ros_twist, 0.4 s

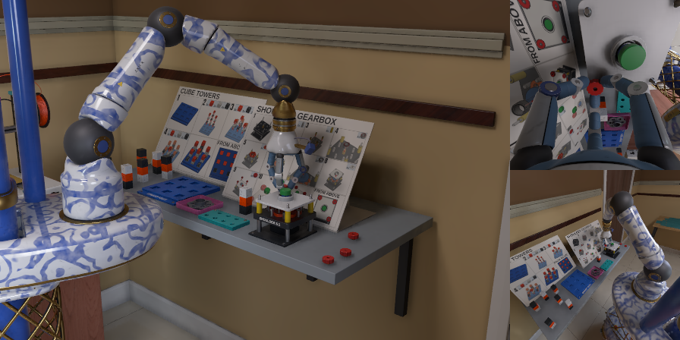R 538 -45 108, 0 0 -100, -98 20 0, 22, tips 0 -18 146, 17 9 146, -18 10 146. Base. Camera -137 -1352 583, 40 87 -28, 91 -41 0

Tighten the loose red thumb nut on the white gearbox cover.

twist: {linear: {x: 0.000, y: -0.001, z: 0.001}, angular: {x: -0.01, y: 0.00, z: 1.65}}
gripper: {position: 0.029}
thumb: {thumb_x: 0.000, thumb_y: -0.016, thumb_z: 0.002}
index: {index_x: 0.017, index_y: 0.008, index_z: 0.004}
middle: {middle_x: -0.016, middle_y: 0.010, middle_z: 0.003}
cmd_vel: {linear: {x: 0.000, y: 0.000}, angular: {z: 0.000}}
